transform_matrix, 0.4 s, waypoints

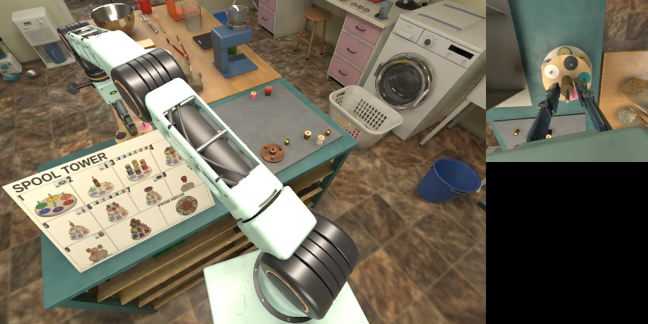R 638 321 152, 0 0 -100, 91 41 0, 35. Base. Head -18 54. Camera -11 113 697, 56 -18 -81, -30 -95 0
matrix: -0.412 0.911 0.003 0.638 0.911 0.412 0.004 0.321 0.003 0.005 -1.000 0.152; gripper: 0.035
base: 0.000 0.000 0.000
head: -0.306 0.949

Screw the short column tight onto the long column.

matrix: -0.967 0.253 -0.003 0.638 0.253 0.967 0.005 0.322 0.004 0.004 -1.000 0.152
base: 0.000 0.001 0.000
head: -0.296 0.944
